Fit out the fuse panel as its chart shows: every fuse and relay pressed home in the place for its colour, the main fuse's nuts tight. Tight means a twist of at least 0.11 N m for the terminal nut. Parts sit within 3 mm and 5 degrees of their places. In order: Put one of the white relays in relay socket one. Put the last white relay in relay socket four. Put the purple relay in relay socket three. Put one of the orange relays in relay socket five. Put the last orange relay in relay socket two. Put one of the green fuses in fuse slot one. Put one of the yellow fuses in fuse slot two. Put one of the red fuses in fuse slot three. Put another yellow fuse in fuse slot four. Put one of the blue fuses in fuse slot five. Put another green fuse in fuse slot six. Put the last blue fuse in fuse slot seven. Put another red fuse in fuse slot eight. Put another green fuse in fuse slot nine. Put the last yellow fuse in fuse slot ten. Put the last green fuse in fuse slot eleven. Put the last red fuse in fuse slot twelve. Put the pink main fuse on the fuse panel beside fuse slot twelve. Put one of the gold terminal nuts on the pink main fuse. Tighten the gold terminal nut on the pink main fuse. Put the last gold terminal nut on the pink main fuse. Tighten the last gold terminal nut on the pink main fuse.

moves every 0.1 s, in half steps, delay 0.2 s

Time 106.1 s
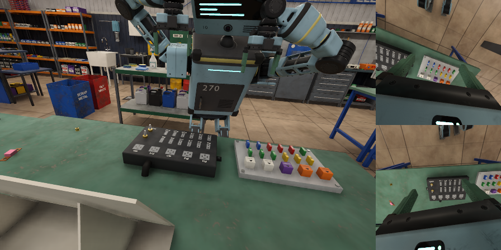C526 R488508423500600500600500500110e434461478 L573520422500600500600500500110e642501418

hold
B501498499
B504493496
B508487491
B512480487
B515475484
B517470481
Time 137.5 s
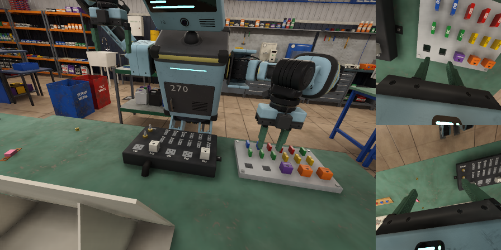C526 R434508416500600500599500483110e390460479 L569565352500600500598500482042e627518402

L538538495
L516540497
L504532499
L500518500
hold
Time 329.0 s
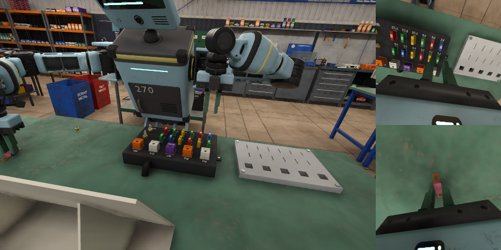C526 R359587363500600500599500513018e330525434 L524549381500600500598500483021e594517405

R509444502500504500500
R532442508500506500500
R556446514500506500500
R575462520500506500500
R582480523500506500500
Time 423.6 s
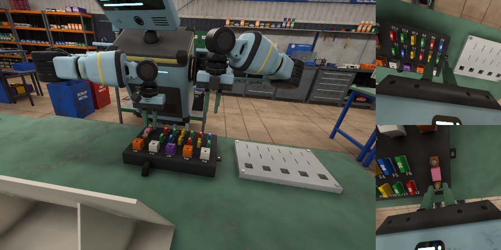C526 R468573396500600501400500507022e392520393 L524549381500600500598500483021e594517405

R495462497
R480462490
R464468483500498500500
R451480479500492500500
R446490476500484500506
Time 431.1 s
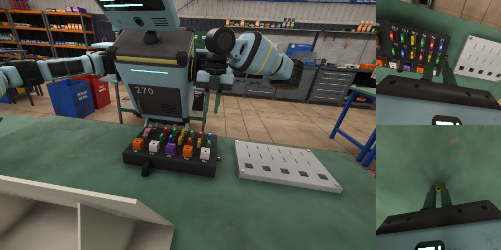C526 R358586336499600500585501448012e348530413 L524549381500600500598500483021e594518405

R534442520500494500500
R557450532500494500500e486474513
R575466539500492500500
R583482539502492498500
R585494541502492500500
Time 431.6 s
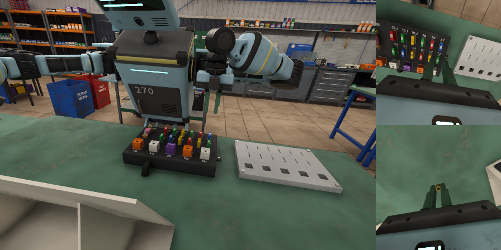C526 R365572340499600499588501452012e346524415 L524549381500600500598500483021e594517405

R583492541502492500500
R585488541502492500500
R587488540500492498500
R589490540500492498500
R587492540502492500500
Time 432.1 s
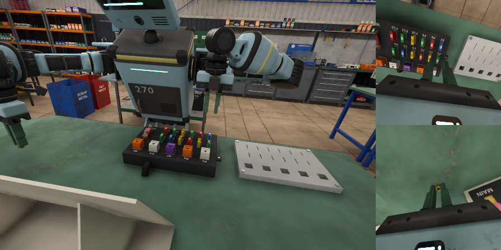C526 R388568351499600500591501459012e346523415 L524549381500600500598500483021e594517405

R588492542502492500500
R588492542500492500500e528490478
R586492543500492500500
R584490543500492500500
R583492541502492498500
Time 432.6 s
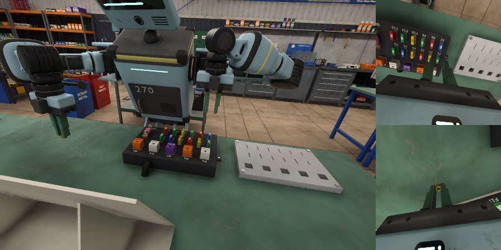C526 R411566362499600500594501466012e352522410 L524549381500600500598500483021e594517405

R583492539502492498500
R583494539500492500500
R585492541500492500500
R585492541500492500500
R587492538500492500500e564486473
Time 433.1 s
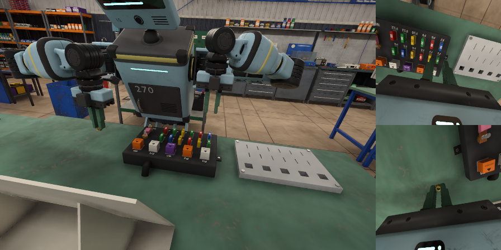C526 R434563373499600500596500473012e364521402 L524549381500600500598500483021e594517405

R587494528500492498500
R587498520500494500500
R579502509500494500500
R562512504500494500500
R537520501
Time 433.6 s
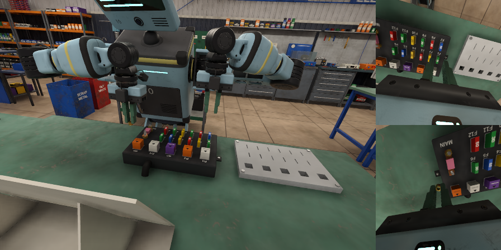C526 R457562381499600500598501479012e382518395 L524549381500600500598500483021e594518405

R515524501500498498500
R502516500500498498500
hold
R500500500
hold
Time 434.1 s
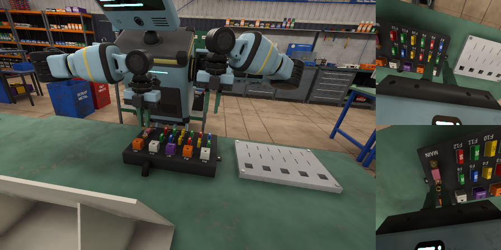C526 R466566382500600500598500483012e390520393 L524549381500600500598500483021e594518405

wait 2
R500502502
R500506502
R500508502
R502506502
R502506500
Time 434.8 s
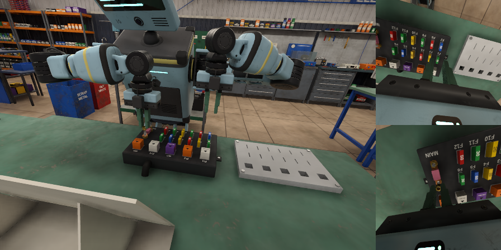C526 R466567382500600500599500483012e390521393 L524549381500600500598500483021e594518405

R502508500
R500508500
hold
R500500500
hold
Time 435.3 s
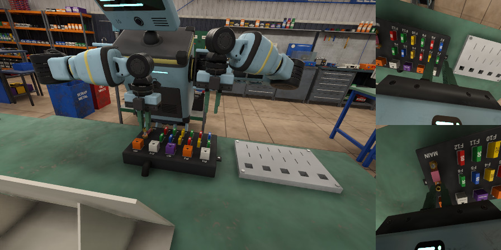C526 R467569382500600500599500483012e391522393 L524549381500600500598500483021e594518405

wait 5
R500502498
R500502498500504500500
R500504498500518500500
R500504498500532500500
R500504498500548500500
R500502498500562500500
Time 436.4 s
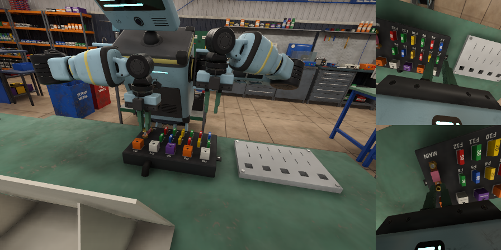C526 R467569382500600500597500477012e391522393 L524549382500600500598500483021e594518405

R500502498498572500500
R500502498498578500500
R500502498498580500500
R500504498500580500500
R500504498500580500500
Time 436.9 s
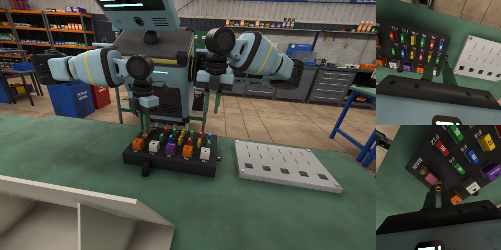C526 R467569382500600500569500428012e391522393 L524549382500600500598500483021e594518405

R500504498500580500500
R500504498498580500500
R500504500498580500500
R500504500500582500500
R500502500500582500500
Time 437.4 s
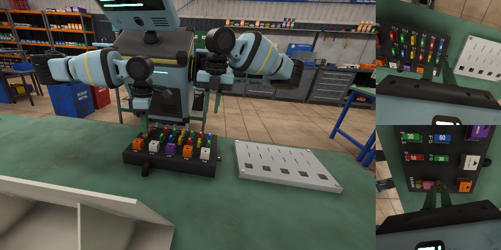C526 R467570382500600500502500400012e391522393 L524549381500600500598500483021e594518405

R500502500500580500500
R500502500500578500500
R500504500500580500500
R500504500500580500500
R500504500500580500500
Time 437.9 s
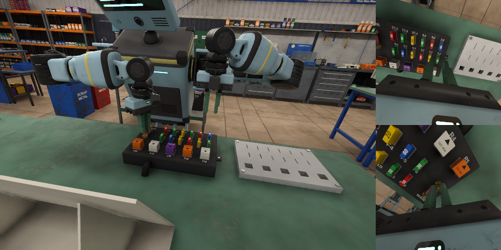C526 R466571382500600500433500426012e390522393 L524549381500600500598500483021e594518405

R498504500500580500500
R500504500500582500500
R500502500500580500500
R500502500500580500500
R500504500500580500500
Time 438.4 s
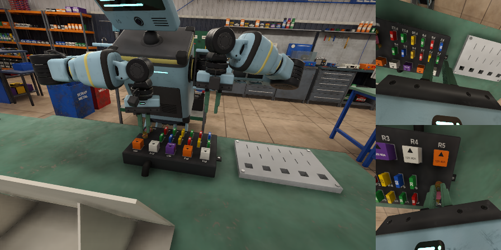C526 R466571382500600500400500491012e390522393 L524549381500600500598500483021e594518405

R500504500500582500500
R500502500500582500500
R500502500500578500500
R500502500500570500500
R500504500500560500500
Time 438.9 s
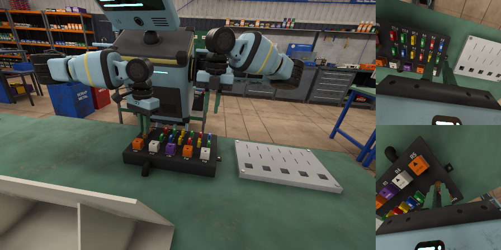C526 R466571382500600500421500561012e390522393 L524549382500600500598500483021e594518405

R500504500500550500500
R502502500500538500500
R502502500500522500500
hold
hold
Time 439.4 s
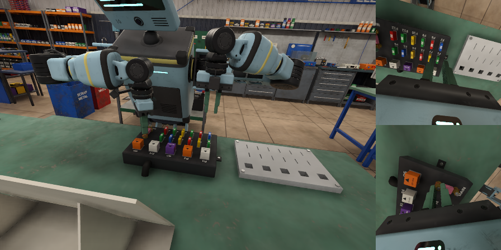C526 R466571382500600500463500593012e390522393 L524549382500600500598500483021e594518405

R500500500500500500500
hold
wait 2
R500500500500500500514
R500500500500500500507
hold
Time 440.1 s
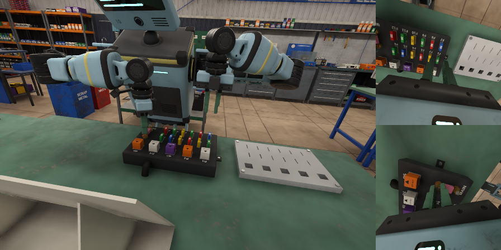C526 R466571382500600500466500594012e390522393 L524549381500600500598500483021e594518405

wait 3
R502500500
R502500500500494500500
R502500500500474500500
R500500500500450500500
R500500500500422500500
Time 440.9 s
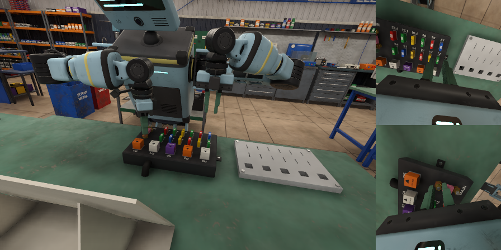C526 R466571382500600500462500593019e390522393 L524549381500600500598500483021e594518405

R500500500500404500500
R500500500500394500500
R500500500500392500500
R500500502500392500500
R500500502500392500500
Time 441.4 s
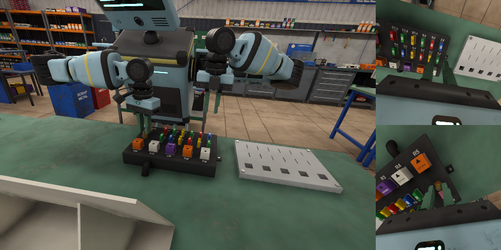C526 R466571382500600500407500537019e390522393 L524549381500600500598500483021e594518405

R500500500500392500500
R500498500500392500500
R500498500500394500500
R500500500500392500500
R500500500500390500500
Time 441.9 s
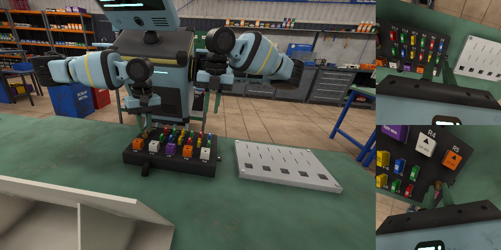C526 R466571382500600500419500442019e390523393 L524549381500600500598500483021e594518405

R500500500500392500500
R500500500500392500500
R500502500500392500500
R500500500500392500500
R500500500500392500500
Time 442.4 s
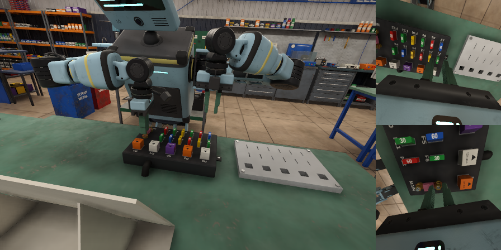C526 R466571382500600500505500400019e390524393 L524549381500600500598500483021e594518405

R500500500500392500500
R500500500500392500500
R500500500500390502500
R500500500500392502500
R500500500500394500500
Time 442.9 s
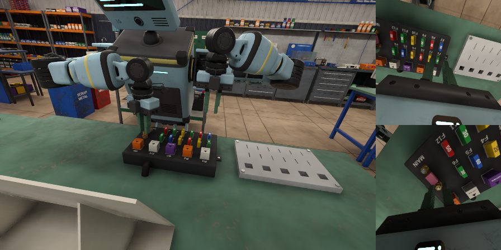C526 R466571382500600500587500451019e390525393 L524549381500600500598500483021e594518405

R500500500502392500500
R500500500502392500500
R502500500500396500500
R500500500500414500500
R500500500500438500500
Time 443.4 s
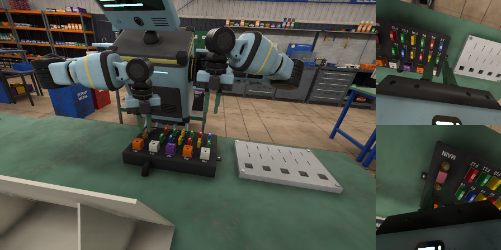C526 R466571382500600500588500547019e390525393 L524549381500600500598500483021e594518405

R500500500500466500500
hold
hold
hold
hold
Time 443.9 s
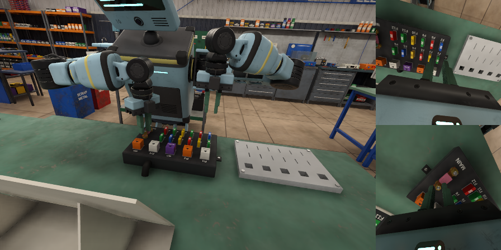C526 R466571382500600500564500577019e391525393 L524549381500600500598500483021e594518405

R500502498500500500503
hold
R500502500500500500495
R500502500
hold
hold
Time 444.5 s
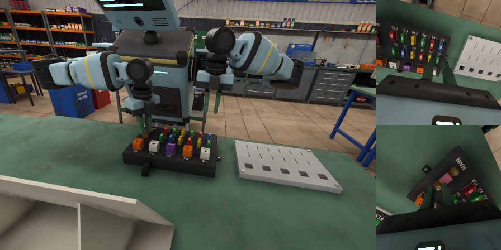C526 R466572382500600500564500577017e391525393 L524549381500600500598500483021e594518405

hold
hold
hold
R500500500500500500492
hold
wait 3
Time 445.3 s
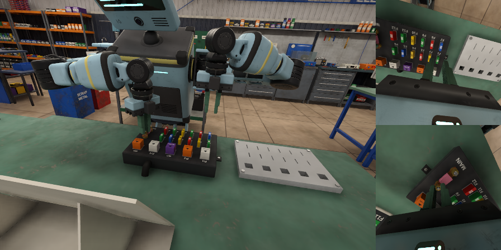C526 R467572382500600500564500577012e391526393 L524549381500600500598500483021e594518405

hold
R500500500500526500500
R500500500500552500500e500492500
R500500500500578500500
R500500500500596500500
R500500500500606500500
R500498500500608500500
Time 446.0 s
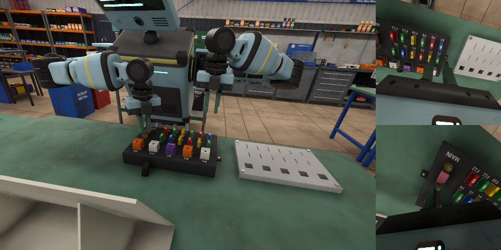C526 R467572382500600500591500542012e390525393 L524549381500600500598500483021e594517405

R500498500500608500500
R500498500500610500500
R500498500498608500500
R500498500498608500500
R500498500500608500500
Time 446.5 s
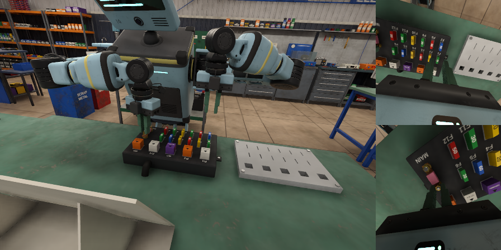C526 R466572382500600500584500446012e390525393 L524549381500600500598500483021e594517405

R500498500500608500500
R502498500500610500500
R502498500500608500500
R502498500500608500500e500490500
R502498498498608500500
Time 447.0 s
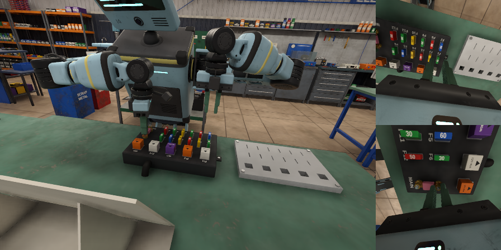C526 R466572382499600500500500400012e390525393 L524549381500600500598500483021e594517405

R502498498498608500500
R502496498498608500500
R502498498498608500500
R500498498498608500500
R500498498498608498500
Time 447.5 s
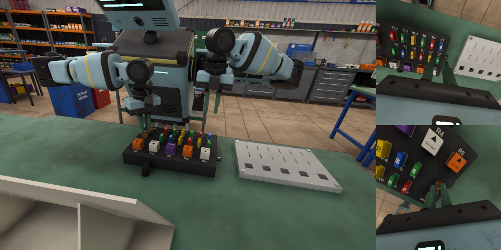C526 R466572382499600501416500446012e391524393 L524549381500600500598500483021e594518405

R500496498498608500500
R500496498500610500500
R500496498500610500500
R499496496498608500500
R499496496498604500500
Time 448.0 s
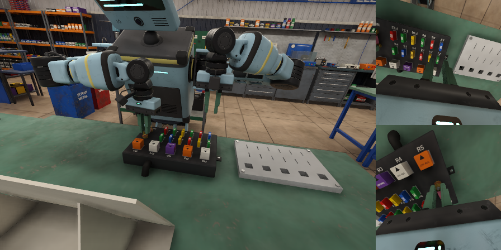C526 R466572382500600501410500543012e390524393 L524549381500600500598500483021e594518405

R499496496500586500500
R499496496500560500500
R500496498498534500500
hold
hold
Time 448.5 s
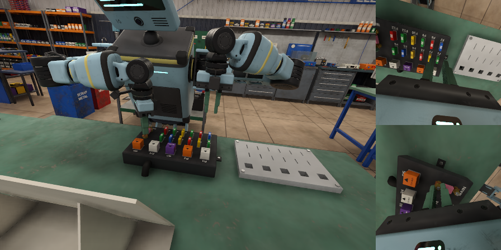C526 R466572382500600501463500593012e390524393 L524549381500600500598500483021e594518405

hold
R498496498500500500515
R498496498500500500507
hold
R500502500
hold
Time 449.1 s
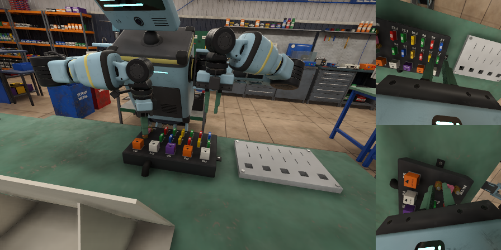C526 R466572382500600500466500594019e390523393 L524549381500600500598500483021e594517405

hold
R500500500
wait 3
R500498500500496500500
R500498500500476500500
R500500500500450500500
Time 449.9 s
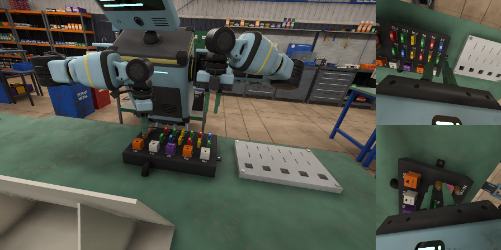C526 R466572382500600500466500594019e390523393 L524549381500600500598500483021e594518405

R500500500500422500500
R500500500500402500500
R498500500500394500500
R498500500500392500500
R500500500500392500500e500494500
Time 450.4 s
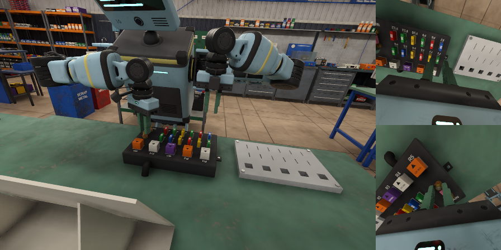C526 R466571382500600500416500555019e390524393 L524549381500600500598500483021e594518405

R500500500500392500500
R500500500500394500500
R500500500500392500500
R500500500500390500500
R502500500500390500500
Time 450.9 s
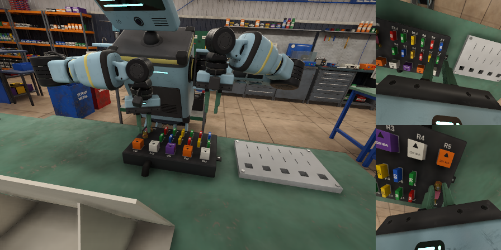C526 R466572382500600500408500460019e390523393 L524549381500600500598500483021e594518405

R502502502500392500500
R500502502500392500500
R500500500500394500500
R500498500500392500500
R502500500500392500500
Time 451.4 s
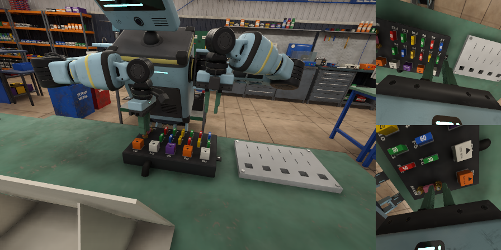C526 R466572382499600500485500401019e391524393 L524549381500600500598500483021e594518405

R502500500500392500500
R500500500502392500500
R500500500502392500500
R500500500500392500500
R500500500500392500500
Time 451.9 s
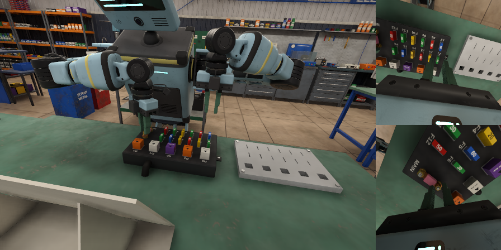C526 R467572382500600500575500434019e391525393 L524549381500600500598500483021e594518405

R500500500500392500500
R500500500500392500500
R498500500500392500500
R498500500500396500500
R500500500500414500500
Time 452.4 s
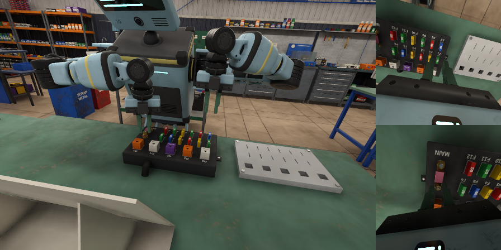C526 R467572382500600500596500529019e391525393 L524549381500600500598500483021e594518405

R500500500500438500500
R500500500500466500500
hold
hold
hold
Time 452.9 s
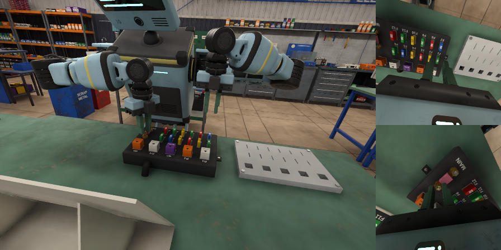C526 R466572382500600500564500577019e390525393 L524549381500600500598500483021e594518405

hold
R502498500
R502498500500504500500
R500498500500522500500
R498500500500542500500
R500500500500564500500
R500500500500582500500e500492500
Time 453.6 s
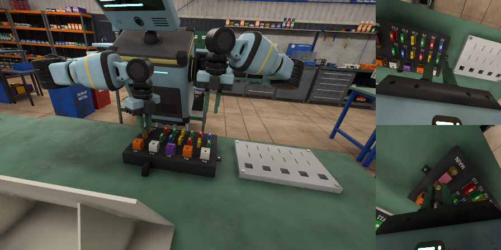C526 R467571382500600500569500572019e391525393 L524549381500600500598500483021e594518405

R500500500500590500500
R500500498500590500500
R500500500500574500500
R500500500500552500500
R499500494500528500500
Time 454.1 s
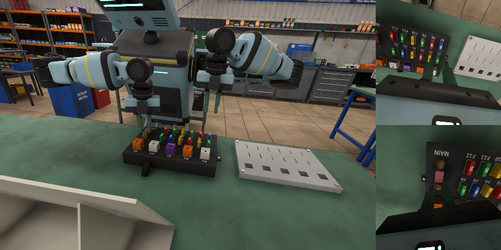C526 R466571382500600500600500508019e390524393 L524549381500600500598500483021e594518405

R498500490
R498500492
hold
hold
hold
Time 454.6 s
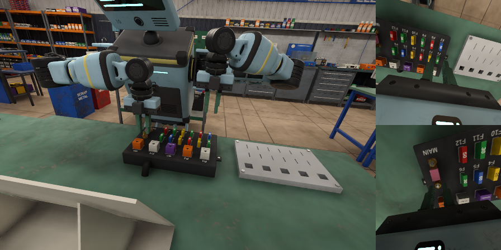C526 R466571380500600500599500483019e390524393 L524549381500600500598500483021e594518405

hold
R500504500
R500510502
R500510502
R500506500
hold
R500502500
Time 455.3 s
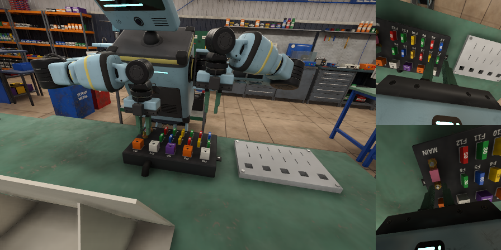C526 R466573381500600500599500484019e390525393 L524549381500600500598500483021e594518405

hold
hold
hold
R500500500500500500490
hold
hold
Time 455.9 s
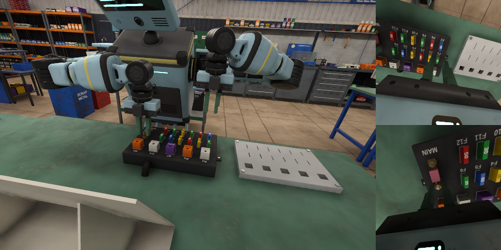C526 R466573381500600500599500484018e390525393 L524549381500600500598500483021e594518405

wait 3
R500500500500516500500
R498500500500532500500
R498500500500544500500
R498500500500548500500
R498500500500548500500
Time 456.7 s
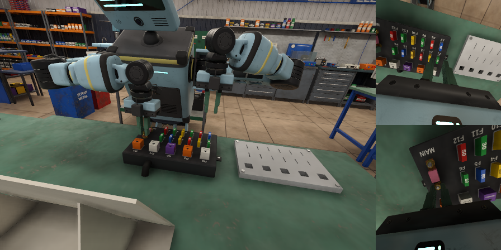C526 R466573381500600500596500472013e390525393 L524549381500600500598500483021e594518405

R498500500500542500500
R500500500500524500500
R500500500500508500500
hold
hold
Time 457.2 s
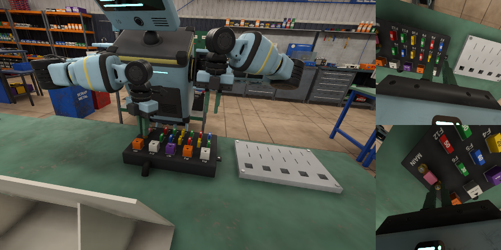C526 R466573381500600500580500439013e390526393 L524549381500600500598500483021e594518405

R500500500500500500514
R500500500500500500507
hold
hold
R500500500500488500500
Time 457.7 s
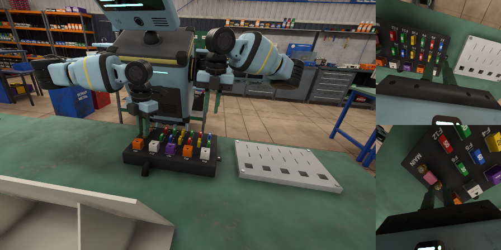C526 R466573381500600500579500439020e390526393 L524549381500600500598500483021e594518405

R502500500500464500500
R504500499500442500500
R504502497500426500500
R504502497500418500500
R504500499500416500500
